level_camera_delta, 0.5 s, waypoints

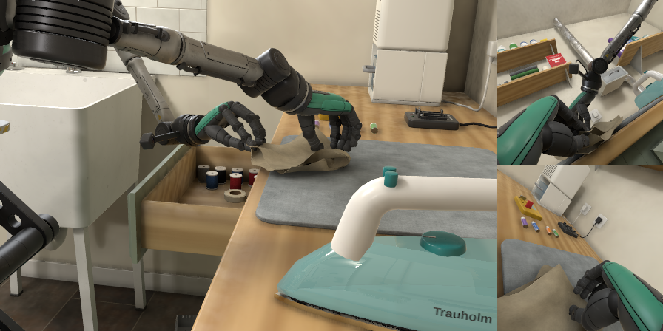R 152 264 940, 29 93 22, 75 -36 55, 18, tips 15 30 124, 21 63 125, 4 63 125, -13 64 121, -28 66 109. L 15 268 973, 72 36 -59, -28 93 23, 0, tips 14 -38 126, 22 -49 125, 3 -51 126, -12 -47 121, -28 -49 109. Camera 471, 1 31 95, 100 -3 0

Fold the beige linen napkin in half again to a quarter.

R510501499500500500501t500500500i500500500m500500500l500500500 L510501498501501500501t503478492i498512495m501506497r500500500
